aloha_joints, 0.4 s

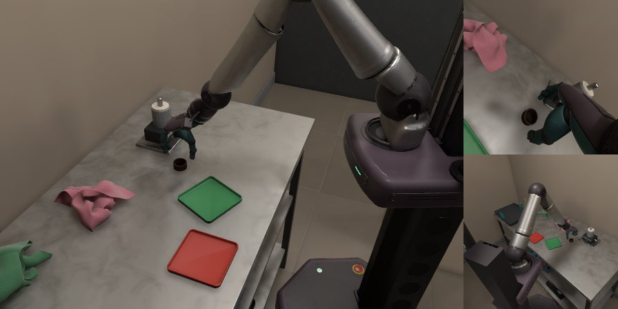R joints 7 46 -9 103 34 -6 -20, 587 -147 61, 0 0 -100, 89 -46 0, 68, tips 15 5 124, 24 88 126, 6 88 125, -10 40 66, -21 39 60. Torso joints 729. Base. Camera 483 784 766, -4 -79 -61, -100 4 2
[0.129, 0.804, -0.157, 1.800, 0.600, -0.097, -0.341, 0.71, 0.015, 0.005, 0.124, 0.024, 0.088, 0.126, 0.006, 0.088, 0.125, -0.010, 0.040, 0.066, -0.021, 0.039, 0.060, 0.729, 0.000, 0.000, 0.000]

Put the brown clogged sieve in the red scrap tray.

[0.177, 0.830, -0.102, 1.796, 0.569, -0.135, -0.344, 0.71, 0.015, 0.005, 0.124, 0.024, 0.089, 0.126, 0.006, 0.089, 0.125, -0.010, 0.040, 0.065, -0.021, 0.039, 0.060, 0.729, 0.000, 0.000, 0.000]
